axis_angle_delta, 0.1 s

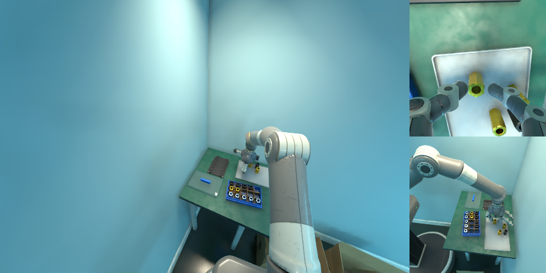R 718 112 857, 5 0 -100, 98 -17 5, 30, tips 0 -27 176, 30 124 157, 0 26 178, -30 124 157. Base. Camera 22 184 1637, 75 25 -62, 32 -95 0

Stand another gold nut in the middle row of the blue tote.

gripper: 2.1; thumb: 0.0 0.5 0.0; index: 0.0 0.0 0.0; middle: 0.0 -0.4 0.0; ring: 0.0 0.0 0.0
